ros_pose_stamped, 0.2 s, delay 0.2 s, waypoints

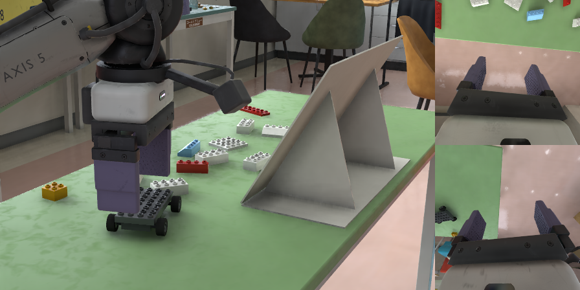R 401 -382 922, 0 0 -100, 0 -100 0, 94. L 185 541 988, 21 -8 -97, -38 -93 0, 75. Base. Camera 602 -986 1151, -19 94 -29, 98 20 2
right_pose: {position: {x: 0.4013, y: -0.3824, z: 0.9216}, orientation: {x: 1.000, y: 0.000, z: 0.000, w: 0.001}}
right_gripper: {position: 0.0940}
left_pose: {position: {x: 0.1855, y: 0.5407, z: 0.9876}, orientation: {x: 0.975, y: -0.191, z: 0.110, w: 0.022}}
left_gripper: {position: 0.0750}
base: {forward: 0.0000, left: 0.0000, turn_left: 0.000}

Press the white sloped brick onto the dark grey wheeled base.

right_pose: {position: {x: 0.4016, y: -0.3823, z: 0.9216}, orientation: {x: 1.000, y: 0.000, z: 0.000, w: 0.001}}
left_pose: {position: {x: 0.2566, y: 0.5520, z: 0.9241}, orientation: {x: 0.994, y: 0.068, z: 0.083, w: -0.003}}
base: {forward: 0.0000, left: -0.0002, turn_left: 0.000}
